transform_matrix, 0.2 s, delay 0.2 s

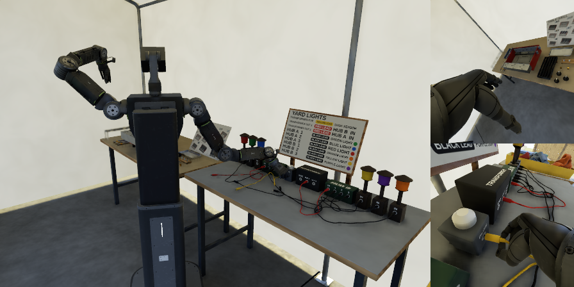R 124 -763 858, 32 -37 -87, -89 -43 -14, 0, tips 13 32 89, 17 41 90, 5 37 54, -8 34 48, -18 34 44. L 477 308 1435, 0 0 -100, -100 0 0, 81, tips 13 10 103, 18 -89 104, 3 -90 105, -11 -90 102, -24 -88 86. Base. Camera -1462 -55 1570, 95 -16 -28, -16 -99 0
right matrix: 0.323 -0.890 0.322 0.124 -0.821 -0.433 -0.373 -0.763 0.471 -0.144 -0.870 0.858; gripper: 0.000; thumb: 0.013 0.032 0.089; index: 0.017 0.041 0.090; middle: 0.005 0.037 0.054; ring: -0.008 0.034 0.048; little: -0.018 0.034 0.044
left matrix: 0.000 -1.000 0.001 0.477 -1.000 0.000 -0.003 0.308 0.003 -0.001 -1.000 1.435; gripper: 0.081; thumb: 0.013 0.010 0.103; index: 0.018 -0.089 0.104; middle: 0.003 -0.090 0.105; ring: -0.011 -0.090 0.102; little: -0.024 -0.088 0.086
base: 0.000 0.000 0.000

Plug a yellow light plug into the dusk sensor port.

right matrix: 0.323 -0.890 0.323 0.125 -0.820 -0.433 -0.374 -0.764 0.473 -0.144 -0.869 0.857; thumb: 0.016 0.040 0.086; index: 0.018 0.033 0.086; middle: 0.005 0.037 0.053; ring: -0.008 0.035 0.047; little: -0.017 0.034 0.043
left matrix: 0.001 -1.000 0.000 0.478 -1.000 -0.001 0.000 0.306 0.000 0.000 -1.000 1.435
base: 0.000 0.000 0.001
